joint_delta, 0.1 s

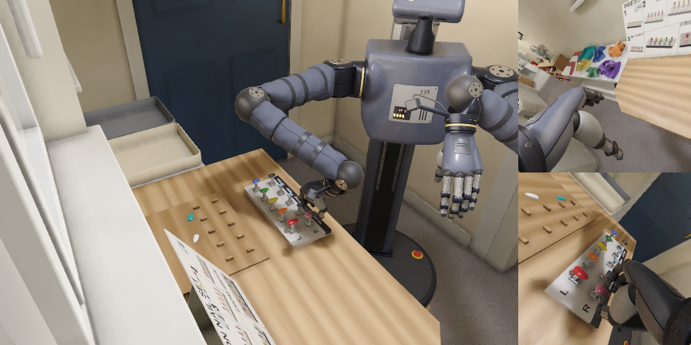R joints 97 43 -113 111 100 -105 -159, 393 -264 55, 0 0 -100, -70 -72 0, 5, tips 17 31 106, 18 59 108, 6 44 68, -10 42 60, -21 40 54. L joints 82 15 -55 105 49 -115 66, 527 24 276, 0 0 -100, -100 0 0, 96, tips 15 12 123, 21 -106 124, 4 -106 125, -13 -107 122, -28 -104 102. Torso joints 633. Base. Camera 1306 -228 873, -79 -16 -59, -18 98 -2

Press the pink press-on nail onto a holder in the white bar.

R511498488497514510509498t500501499i500497499m500500500r500500500l500500500 L501500501499501499499500 T499
